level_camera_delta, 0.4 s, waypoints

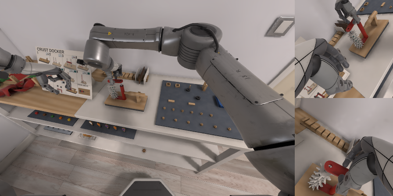R -183 362 489, -5 100 5, 21 -4 98, 11, tips 17 32 123, 19 69 124, 7 49 68, -11 46 61. L -402 328 376, 0 100 0, -63 0 -78, 30, tips 15 -28 135, 26 -74 136, 7 -74 135, -11 -44 71. Base. Head 0 46. Camera 531, 0 72 70, 100 0 0

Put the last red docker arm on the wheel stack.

R501503501502501504489t501508498i501492497m500500500r500500500 L500500500500500500499t500500500r500500500 B500500500 E500500
